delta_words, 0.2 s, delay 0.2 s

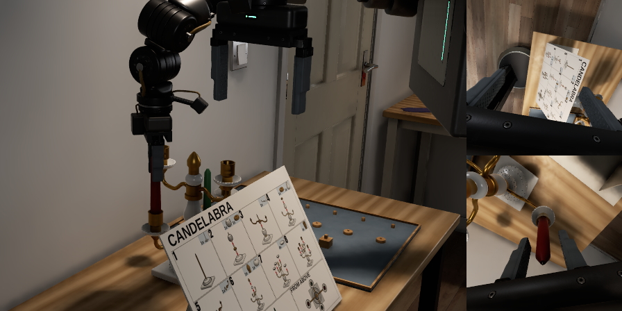R -137 433 1234, 0 100 0, 24 0 -97, 43. L 39 199 871, 0 100 0, -83 0 55, 110. Camera 1507, 1 31 95, 100 -3 0

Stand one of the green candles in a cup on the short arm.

R right 10 up 13 away 3 tipaway 0 L right 0
